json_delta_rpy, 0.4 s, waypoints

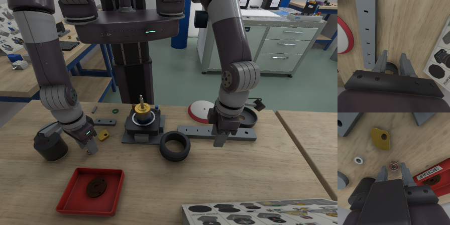R 465 -237 31, 0 0 -100, 74 68 0, 40. L 600 181 96, 0 0 -100, 93 -35 0, 36. Base. Camera 851 -71 499, -69 23 -68, 30 95 2

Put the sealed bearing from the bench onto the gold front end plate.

{"right": {"position": {"x": 1.0, "y": 0.1, "z": -14.3}, "rotation": {"roll": 0.0, "pitch": -0.1, "yaw": 0.1}, "grip": 0.38}, "left": {"position": {"x": -0.1, "y": 0.6, "z": -0.1}, "rotation": {"roll": 0.1, "pitch": -0.1, "yaw": 0.5}}, "base": {"forward": -0.1, "left": 0.0, "turn_left": 0.0}}
